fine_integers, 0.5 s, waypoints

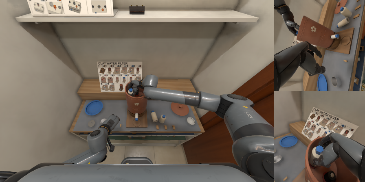R 567 41 343, -12 37 -92, 94 34 1, 39, tips 17 17 124, 26 73 125, 6 72 125, -14 43 56. L 365 165 252, 34 30 -89, -81 58 -11, 20, tips 17 -21 124, 26 -72 125, 6 -44 74, -13 -40 66. Base. Head 0 50. Camera 127 0 876, 64 0 -77, 0 -100 0
56725,4079,34347,-16065,-22997,-3403,3899,1712,1732,12379,2594,7344,12465,560,7218,12458,-1354,4263,5647,36497,16455,25249,-12593,23603,1520,2012,1691,-2114,12370,2576,-7172,12547,560,-4381,7444,-1312,-4027,6630,0,0,0,0,8725

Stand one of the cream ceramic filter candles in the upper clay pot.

56656,4109,32638,-15996,-22912,-3529,2464,1934,3935,11966,2505,6166,12282,560,6303,12158,-1329,4173,5718,36521,16427,25308,-12663,23571,1543,2032,1668,-2053,12371,2616,-7243,12546,560,-4389,7437,-1340,-4103,6561,0,5,0,27,8724
